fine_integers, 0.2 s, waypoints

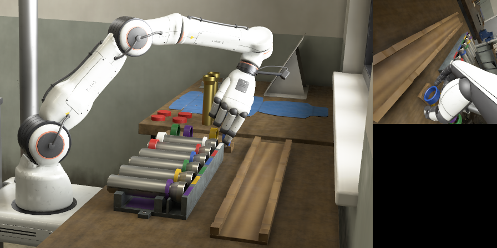R 489 357 41, -34 26 -90, 1 -96 -28, 45, tips 21 21 176, 21 112 178, 9 62 105, -14 57 94, -30 56 84. Camera 750 -1450 495, -20 95 -23, 97 22 5
48906,35672,4079,-28223,-861,4944,4484,2115,2098,17635,2120,11229,17808,897,6197,10550,-1422,5695,9362,-3035,5555,8446

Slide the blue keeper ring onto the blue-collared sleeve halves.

48898,35625,3970,-28318,-788,4895,3901,2115,2699,17635,2120,10729,17808,897,6197,10560,-1424,5704,9312,-2974,5562,8406
